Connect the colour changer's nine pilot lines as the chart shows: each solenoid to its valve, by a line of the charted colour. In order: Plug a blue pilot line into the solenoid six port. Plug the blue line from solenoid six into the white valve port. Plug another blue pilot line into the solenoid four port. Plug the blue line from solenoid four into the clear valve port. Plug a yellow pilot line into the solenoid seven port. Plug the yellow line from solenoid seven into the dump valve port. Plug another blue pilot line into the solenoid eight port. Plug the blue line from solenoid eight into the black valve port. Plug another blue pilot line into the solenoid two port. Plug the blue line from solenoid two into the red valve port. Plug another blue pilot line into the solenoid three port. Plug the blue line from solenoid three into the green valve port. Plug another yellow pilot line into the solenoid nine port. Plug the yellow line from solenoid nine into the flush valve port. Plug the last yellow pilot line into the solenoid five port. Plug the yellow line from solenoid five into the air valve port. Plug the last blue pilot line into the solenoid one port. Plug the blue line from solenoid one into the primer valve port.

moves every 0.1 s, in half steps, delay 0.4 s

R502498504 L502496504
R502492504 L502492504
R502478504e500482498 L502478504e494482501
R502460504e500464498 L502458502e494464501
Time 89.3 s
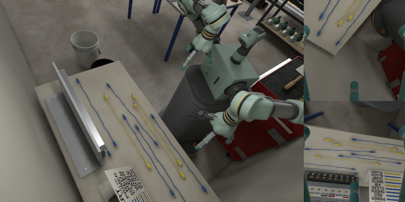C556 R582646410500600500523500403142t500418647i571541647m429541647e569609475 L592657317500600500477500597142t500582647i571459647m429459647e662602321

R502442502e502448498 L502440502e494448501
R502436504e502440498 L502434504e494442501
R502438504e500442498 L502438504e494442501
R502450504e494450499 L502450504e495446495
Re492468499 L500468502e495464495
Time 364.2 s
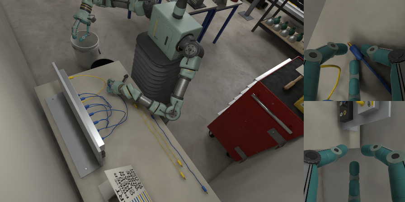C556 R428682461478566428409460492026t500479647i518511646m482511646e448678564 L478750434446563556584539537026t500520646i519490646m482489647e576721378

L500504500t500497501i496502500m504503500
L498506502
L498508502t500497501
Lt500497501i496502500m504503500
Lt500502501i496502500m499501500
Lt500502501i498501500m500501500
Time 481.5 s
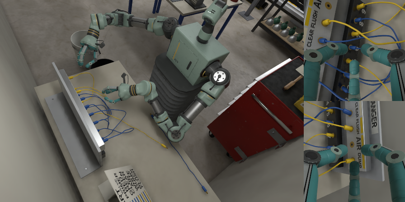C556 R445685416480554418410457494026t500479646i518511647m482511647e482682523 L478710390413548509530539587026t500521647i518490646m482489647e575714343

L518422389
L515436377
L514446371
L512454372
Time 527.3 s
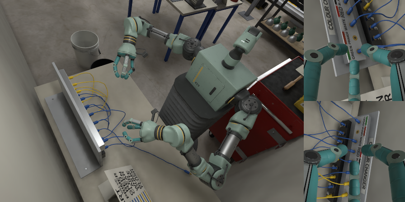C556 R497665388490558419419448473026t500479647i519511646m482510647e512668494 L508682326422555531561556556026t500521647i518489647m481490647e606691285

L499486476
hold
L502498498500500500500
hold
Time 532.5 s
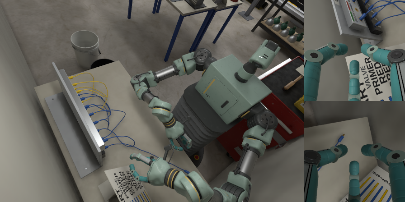C556 R582706321564563457478461411026t500479647i519511646m482510647e524698406 L518673291429556544570547554026t500521647i518489647m481490647e618679263

hold
hold
hold
hold
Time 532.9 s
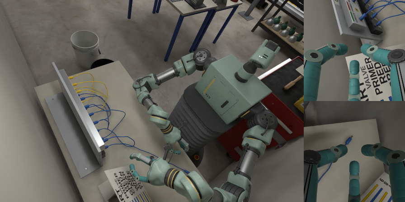C556 R583718320566563460482461410026t500479647i519511646m482510647e528706407 L518673292429556544570547554026t500521647i518489647m481490647e618679263

hold
R500496504
R499498506
hold
R500498504
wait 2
R512514482e518516480
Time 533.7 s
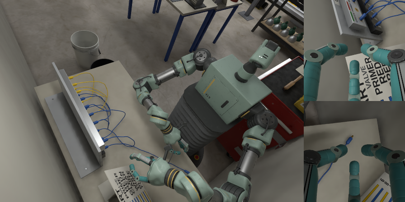C556 R583718320566563460482461410026t500479647i519511646m482510647e528707408 L518673291429556544570547554026t500521647i518489647m481490647e618679263

R526536463500498500500e534528462
R541562440500494500500e551542443
R551580427500492500500e564548434
R557594426500492500500e574552432
R558602432500494500500e579554440
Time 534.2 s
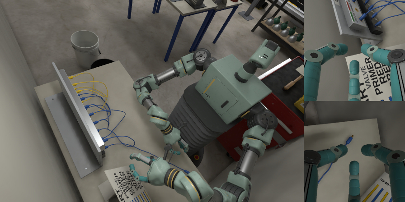C556 R584720318566563460482461410026t500479647i519511646m482510647e530709406 L518673292429556544570547554026t500521647i518489647m481490647e618679263

R556602447
R549596460498498502500
R541580473
R530562484
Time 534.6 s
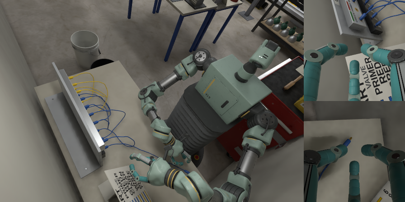C556 R592734307568563463486462409026t500479647i519511646m482510647e541717395 L518673291429556544570547554026t500521647i518489647m481490647e618679263

R517538494
R508518499
hold
Rm499500500
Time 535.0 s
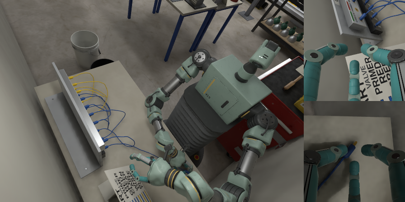C556 R599747301569563464487461409026t500479647i519511646m482510647e549722392 L518673291429556544570547554026t500521647i518489647m481490647e618679263

hold
Rt500497502
Rt500502501i496498500m504497500
R500508500
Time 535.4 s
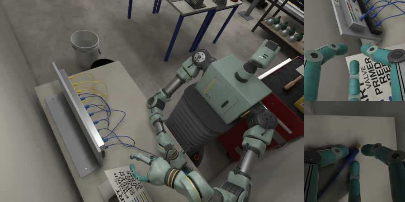C556 R600750301569563463487461409025t500481646i519511646m483511647e552724391 L518673292429556544570547554026t500521647i518489647m481490647e618679263

Rt500503501
Rt500502501i496498500m503497500
Rt500497501i496498500m499499500
Ri496498500
R500498502t500501500i498498499m504496498
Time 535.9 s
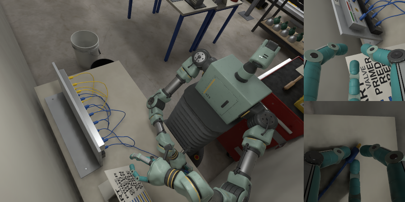C556 R600751300568563463487461409017t500485645i516509646m486509646e552724391 L518673291429556544570547554026t500521647i518489647m481490647e618679263

R498488502t500503499i496497496m507494496
R498470502i496498497
R498450500500500500500t500504499i497498498
R500440500t500503499i501501501m502496499
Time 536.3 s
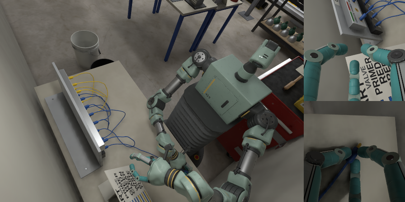C556 R601751300568563463487461409013t500486645i512507646m487509646e552724391 L518673292429556544570547554026t500521647i518489647m481490647e618679263

R500446502m501496499
R500460502
R500474504
hold
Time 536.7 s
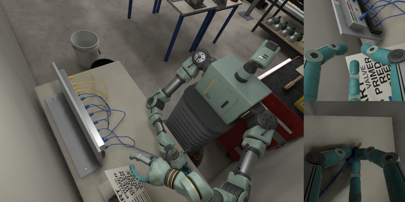C556 R600745300568563463487461409009t500486646i508505644m489509646e550722390 L518673291429556544570547554026t500521647i518489647m481490647e618679263

hold
hold
R500498502
R500494502
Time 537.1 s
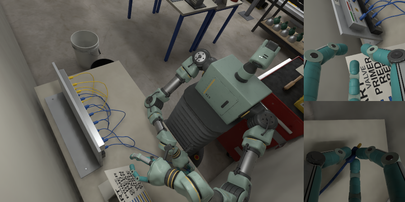C556 R600741300568563463487461409011t500486646i510506644m488509646e548720389 L518673291429556544570547554026t500521647i518489647m481490647e618679263

R494480503e498494496
R487460506
R461438513500504500500
R434426520500510500500
R409422527500524500500
R399426533500536500500
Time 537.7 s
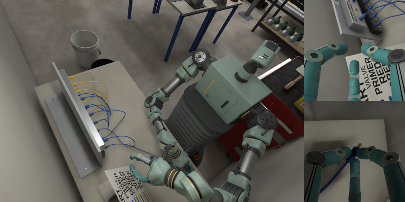C556 R600740300568563463487461409011t500486646i510506644m488508646e547719389 L518673291429556544570547554026t500521647i518489647m481490647e618679263

R403438534500544500500
R411448533500550500500e458488570
R420460534500552500500
R420466534500552500500
